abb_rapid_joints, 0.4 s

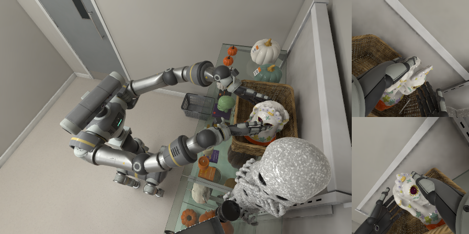R joints 98 4 -56 41 78 -33 83, 761 91 186, 22 97 -4, 97 -23 -10, 22, tips 46 87 62, 22 121 81, 5 123 91, -14 114 89, -33 103 71. L joints 110 22 -76 40 -85 47 -94, 781 117 195, 42 -88 -22, -84 -46 27, 38, tips 58 -73 73, 28 -120 82, 5 -128 86, -19 -122 82, -41 -103 70. Torso joints 420. Camera 668 -340 799, -26 48 -84, 94 32 -11
T_ROB_R: MoveAbsJ [97.6,3.5,-55.8,41.0,78.2,-33.4,83.4], vmax, fine, tool0;
T_ROB_R: g_MoveTo 21.9;
T_ROB_R: Set_thumb [46.4,87.3,62.2];
T_ROB_R: Set_index [22.2,120.6,81.3];
T_ROB_R: Set_middle [5.1,123.0,91.4];
T_ROB_R: Set_ring [-13.8,114.2,89.4];
T_ROB_R: Set_little [-33.4,103.3,71.3];
T_ROB_L: MoveAbsJ [109.6,21.7,-76.4,39.8,-84.6,47.0,-94.3], vmax, fine, tool0;
T_ROB_L: g_MoveTo 38.0;
T_ROB_L: Set_thumb [57.8,-73.5,72.7];
T_ROB_L: Set_index [27.9,-119.9,81.5];
T_ROB_L: Set_middle [5.2,-128.3,86.3];
T_ROB_L: Set_ring [-18.9,-121.6,81.8];
T_ROB_L: Set_little [-41.2,-103.3,69.5];
Set_torso [420.0];

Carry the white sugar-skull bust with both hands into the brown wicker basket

T_ROB_R: MoveAbsJ [96.3,4.4,-50.6,39.9,85.4,-36.3,72.4], vmax, fine, tool0;
T_ROB_R: g_MoveTo 1.9;
T_ROB_R: Set_thumb [46.2,87.4,62.3];
T_ROB_R: Set_index [22.6,120.2,81.7];
T_ROB_R: Set_middle [7.1,103.1,104.0];
T_ROB_R: Set_ring [-14.8,109.9,92.5];
T_ROB_R: Set_little [-34.0,103.5,71.3];
T_ROB_L: MoveAbsJ [108.5,20.9,-72.4,35.5,-79.9,48.7,-102.5], vmax, fine, tool0;
T_ROB_L: g_MoveTo 35.7;
T_ROB_L: Set_thumb [57.6,-73.7,72.7];
T_ROB_L: Set_index [26.2,-118.6,84.0];
T_ROB_L: Set_middle [3.9,-128.7,85.5];
T_ROB_L: Set_ring [-11.0,-102.9,97.9];
T_ROB_L: Set_little [-41.2,-103.5,68.5];
